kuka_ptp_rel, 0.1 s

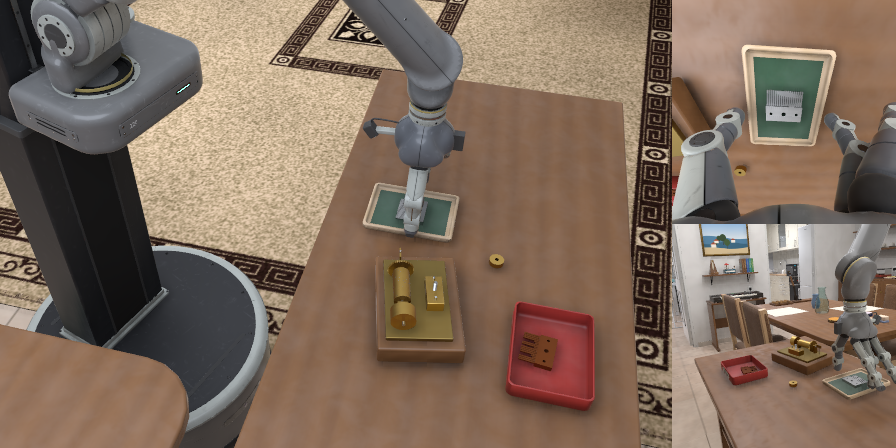R joints -8 42 18 100 -31 47 -85, 597 207 46, 0 0 -100, -31 95 0, 114, tips 0 -68 181, 30 125 157, 0 69 182, -30 124 157. Torso joints 730. Camera 977 -684 898, -38 61 -69, 85 53 0

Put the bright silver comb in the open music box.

GRIP(152.3)
